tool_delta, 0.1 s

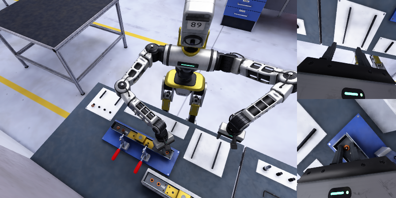R 57 1006 316, 21 91 -35, -86 0 -52, 24. L 360 894 342, 0 100 0, -88 0 48, 61. Base. Camera 1067, -4 82 57, 100 5 0

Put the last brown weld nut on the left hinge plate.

R501500497 L500500500
